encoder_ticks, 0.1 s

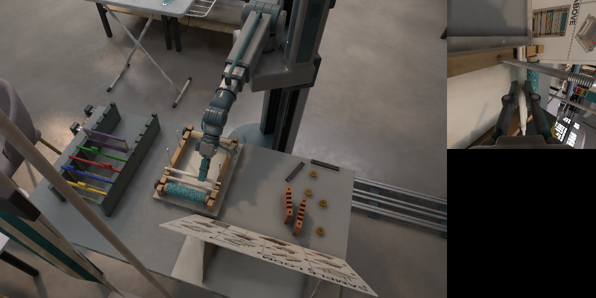R joints -55 80 36 36 5 -35 83, 436 566 89, 37 60 -71, 37 61 71, 11. Torso joints 704. Base. Camera 491 1188 1109, -13 -58 -81, -97 22 -1
1424,2956,36,36,2102,1649,2995,11,704,0,0,2048

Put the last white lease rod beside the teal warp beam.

1424,2937,38,38,2104,1667,2993,0,704,0,0,2048
